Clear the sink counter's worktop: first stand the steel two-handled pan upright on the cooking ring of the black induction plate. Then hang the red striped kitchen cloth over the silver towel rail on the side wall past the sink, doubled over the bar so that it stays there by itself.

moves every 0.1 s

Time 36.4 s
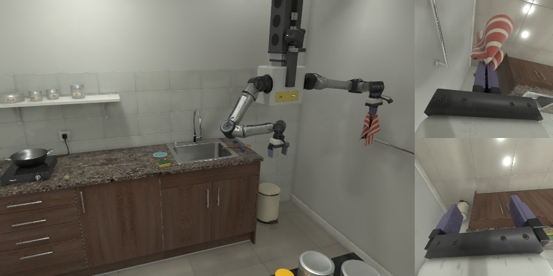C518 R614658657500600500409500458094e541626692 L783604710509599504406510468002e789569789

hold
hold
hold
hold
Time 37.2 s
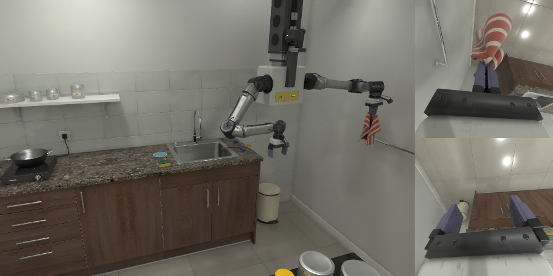C518 R614658657500600500409500458094e541626692 L783604710509599504406510468002e789569789

hold
hold
hold
hold
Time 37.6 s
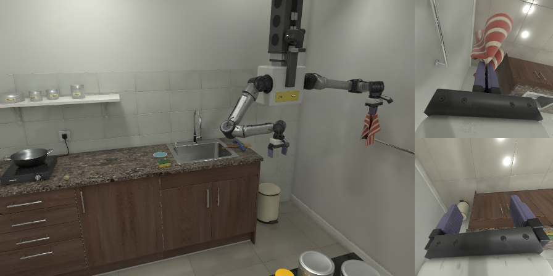C518 R614658657500600500409500458094e541626692 L783604710509599504406510468002e789569789

hold
hold
hold
hold
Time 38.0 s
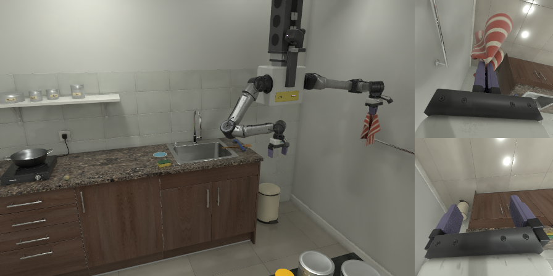C518 R614658657500600500409500458094e541626692 L783604710509599504406510468002e789569789

hold
hold
hold
hold
L509500503501500498500
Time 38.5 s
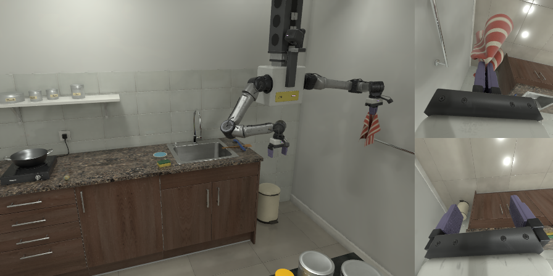C518 R614658657500600500409500458094e541626692 L783604710509599504406510468002e789569789

L520501506502500495500
L532501510503500492500
L541501513503500489500
L548501515504500487500
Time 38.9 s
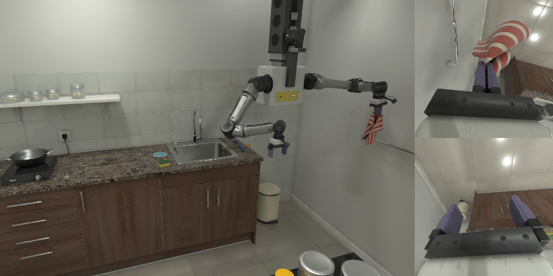C518 R614658656500600500409500458094e541626692 L793605713518598507407519468002e789568792

L553501516505500486500
L555501516505500485500
L555501517505500485500
L555501517505500485500
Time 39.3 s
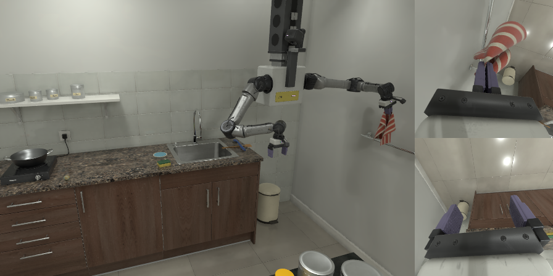C518 R614658657500600500409500458094e541626692 L819605721540590514414543471002e789567795

L555501517505500485500
L555500516505501485500
L553501516504501485500
L548509514504500486500e500501498
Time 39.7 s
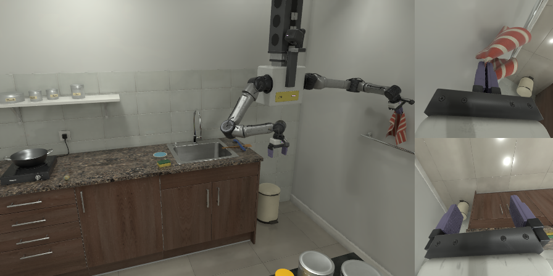C518 R614658656500600500409500458094e541626692 L843606728558579520425562475002e789568796

L540519512504500488500
L524530506502501492500
L509539503
L502543500
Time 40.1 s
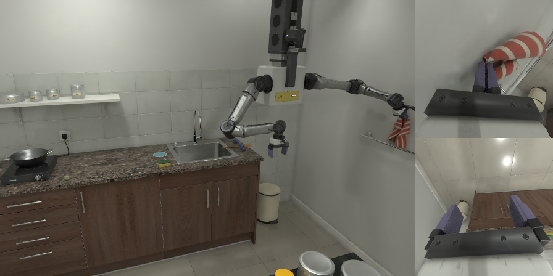C518 R614658657500600500409500458094e541626692 L854615731567571523433571477002e788571794

L501546501
L501546501
L501546501
L497545500
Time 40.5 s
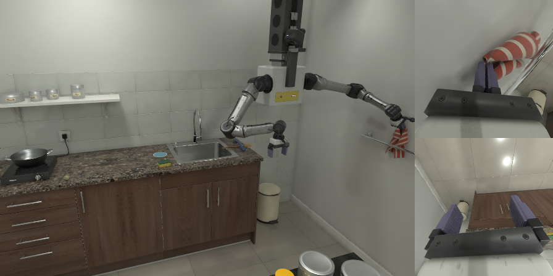C518 R614658656500600500409500458094e541626692 L854636731567571522433571477002e788578790

L492540499
L480523493e499506495
L469507488
L464499487
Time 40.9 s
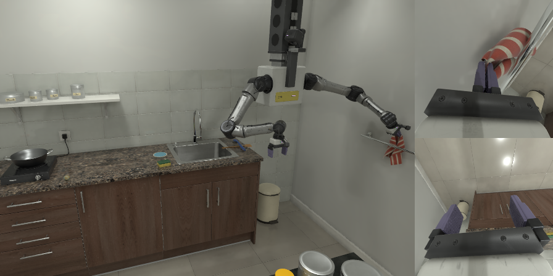C518 R614658656500600500409500458094e541626692 L846647729567571522433571478002e787582788

L463501488501500499500
L465506488501500497500
L467513488502500495500
L471521490502499494500
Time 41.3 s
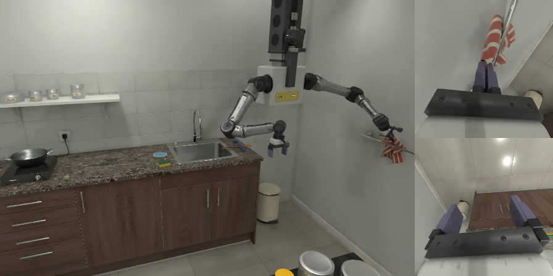C518 R614658656500600500409500458094e541626692 L833649725570568523436573478002e786585786

L475526491502500493500
L481531494503500493500
L487534496503500494500
L495536498502500494500e491519481
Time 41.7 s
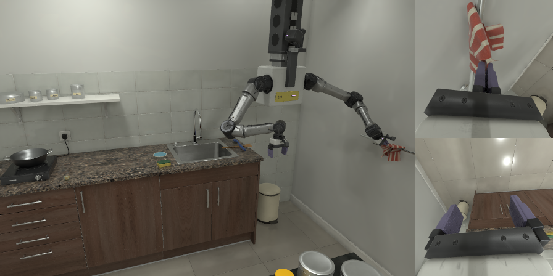C518 R614658656500600500409500458094e541626692 L822663721577559526444581481002e783594779

L502537500502500494500
L508535502502500494500
L511533505502500494500
L512526505502500494500
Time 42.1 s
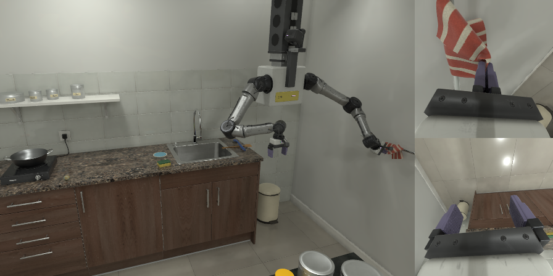C518 R614658657500600500409500458094e541626692 L825678722582550528452586484002e778603771

L510518504501500496500
L506509502
hold
hold
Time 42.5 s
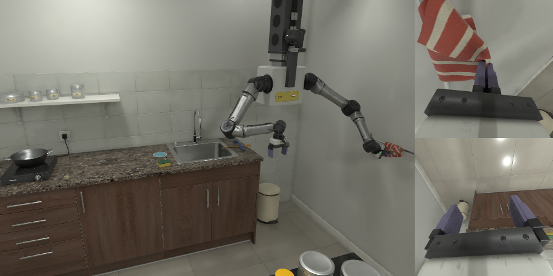C518 R614658657500600500409500458094e541626692 L828683723583547528455588485002e775607769

hold
hold
hold
hold
